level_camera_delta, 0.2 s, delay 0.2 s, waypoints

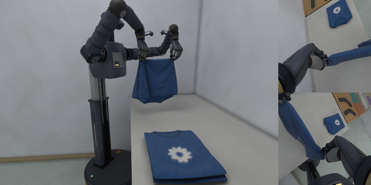R 29 10 1120, -18 93 33, 44 38 -81, 0, tips 12 42 123, 22 51 126, 1 51 127, -13 47 122, -27 49 109. L 259 10 1159, -15 93 34, -37 -38 85, 0, tips 21 -37 125, 22 -53 127, 4 -49 126, -13 -47 122, -28 -48 109. Base. Camera 447, 0 23 97, 100 2 0

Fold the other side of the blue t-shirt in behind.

R505500462498502499500t508533481i496476488m504487492l500500500 L504500455498502499500t499463481i496526488m501509494r500499500l500500500 B500500501
